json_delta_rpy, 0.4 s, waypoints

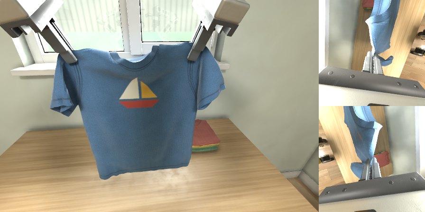R 468 -118 1308, 41 21 -89, 91 1 42, 3. L 467 145 1309, 41 -21 -89, -91 0 -42, 3. Base. Head -6 29. Camera 130 -9 1362, 87 -9 -48, -10 -100 0

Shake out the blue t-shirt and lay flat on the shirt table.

{"right": {"position": {"x": 0.2, "y": 0.0, "z": -0.2}, "grip": 0.05}, "left": {"position": {"x": -0.7, "y": 0.1, "z": -0.2}, "grip": 0.05}, "base": {"forward": -0.1, "left": 0.0, "turn_left": 0.0}}
